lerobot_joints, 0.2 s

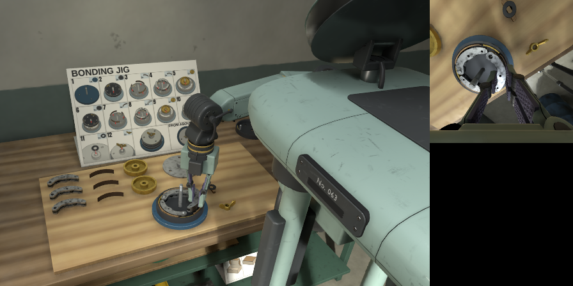R joints 44 108 -72 143 -66 87 137, 458 145 76, 1 -1 -100, -59 -81 0, 16. Torso joints 614. Base. Camera -271 462 726, 77 -37 -52, -39 -92 8
{"j1.pos": 44.3, "j2.pos": 107.6, "j3.pos": -72.1, "j4.pos": 143.1, "j5.pos": -65.6, "j6.pos": 86.6, "j7.pos": 137.0, "grip.pos": 14, "t1.pos": 613.7, "forward.pos": 0.0, "left.pos": 0.0, "turn_left.pos": 0.0}

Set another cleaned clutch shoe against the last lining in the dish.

{"j1.pos": 44.2, "j2.pos": 107.5, "j3.pos": -72.6, "j4.pos": 143.3, "j5.pos": -66.1, "j6.pos": 86.3, "j7.pos": 137.1, "grip.pos": 0, "t1.pos": 613.8, "forward.pos": -0.1, "left.pos": 0.1, "turn_left.pos": 0.0}
